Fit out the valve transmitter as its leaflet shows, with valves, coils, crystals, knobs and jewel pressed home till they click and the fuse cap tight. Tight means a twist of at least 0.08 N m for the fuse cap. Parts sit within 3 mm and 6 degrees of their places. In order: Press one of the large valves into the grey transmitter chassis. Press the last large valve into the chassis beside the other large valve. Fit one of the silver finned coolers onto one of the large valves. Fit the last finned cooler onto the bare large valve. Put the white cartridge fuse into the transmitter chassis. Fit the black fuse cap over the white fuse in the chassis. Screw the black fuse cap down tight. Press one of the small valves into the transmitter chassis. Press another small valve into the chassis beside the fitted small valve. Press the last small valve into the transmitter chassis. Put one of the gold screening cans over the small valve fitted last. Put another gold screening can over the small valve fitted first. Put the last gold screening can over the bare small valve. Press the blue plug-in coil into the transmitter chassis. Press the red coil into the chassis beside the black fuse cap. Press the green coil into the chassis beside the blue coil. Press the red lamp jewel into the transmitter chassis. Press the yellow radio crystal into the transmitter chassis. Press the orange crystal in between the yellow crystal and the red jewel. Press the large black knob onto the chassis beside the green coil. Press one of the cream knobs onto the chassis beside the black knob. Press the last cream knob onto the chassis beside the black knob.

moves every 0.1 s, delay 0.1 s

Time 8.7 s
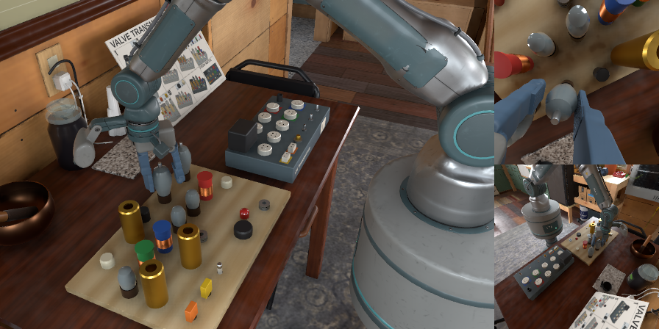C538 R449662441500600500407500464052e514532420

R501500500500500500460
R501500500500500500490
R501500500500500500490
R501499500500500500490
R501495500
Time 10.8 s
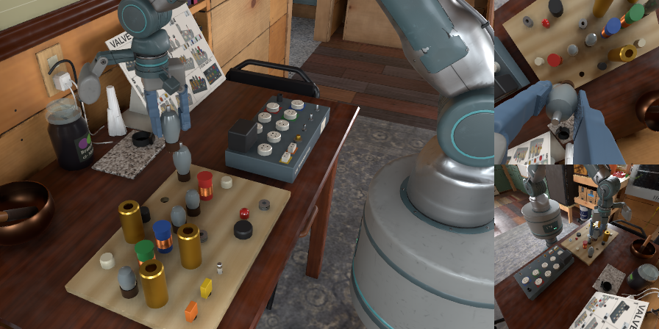C538 R460629453499600500407499464042e534512423

R538502550
R539504551
R540504551
R540505549
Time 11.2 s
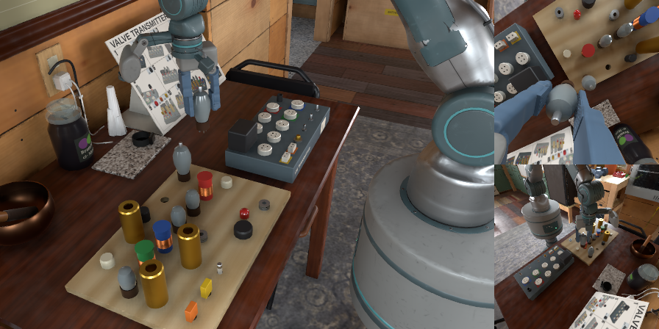C538 R475629473500600500407500464042e541511432

R539505547
R540506549
R540506551
R541506551
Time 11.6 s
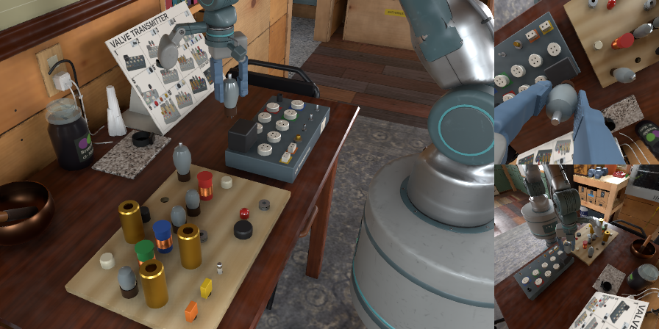C538 R492631494500600500407500464042e548512442

R540507549
R537514545
R532522540
R521529526
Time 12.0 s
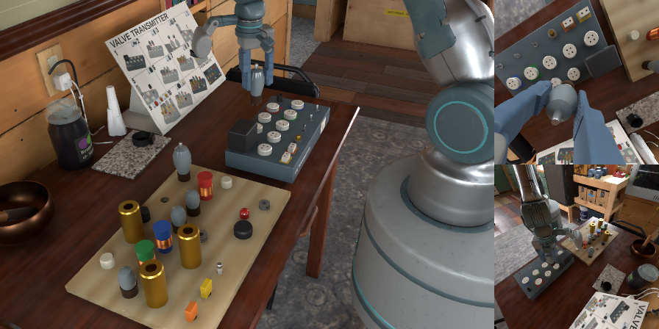C538 R507636514500600499407499464042e553517453

R510529512
R502519502
hold
R500500498
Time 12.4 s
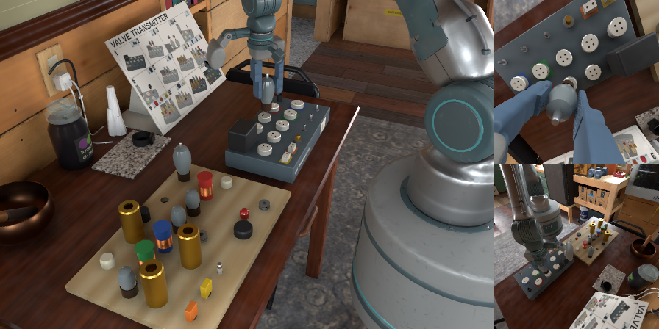C538 R511645519500600500407500464042e553521458

hold
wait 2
R500501498
R499501497
R499500497
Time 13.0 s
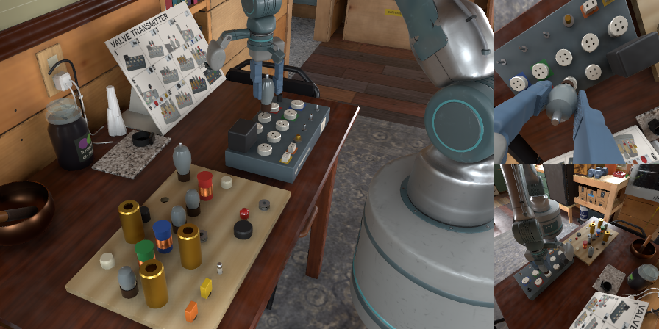C538 R511645519500600500407500464042e552521458

hold
hold
hold
R499503499
R498506499500501501500
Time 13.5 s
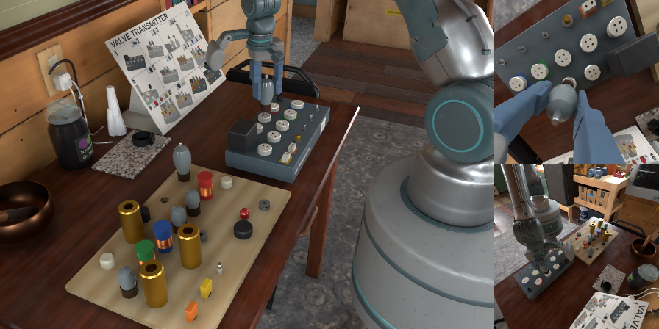C538 R511645518500600500407500464042e552521458

R498508498
R499510498
R500511498
R501511498
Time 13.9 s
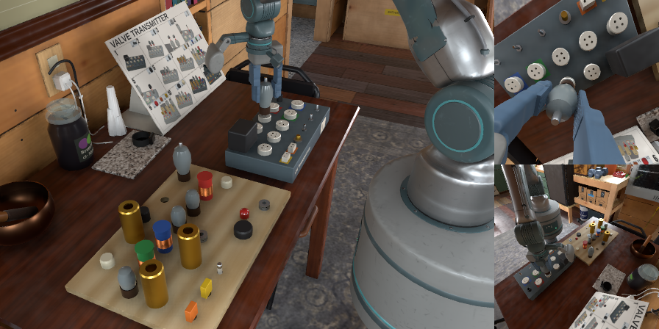C538 R511648519500600501406500465042e551523459

R501507498
hold
hold
R499503498
R498501498500500500514
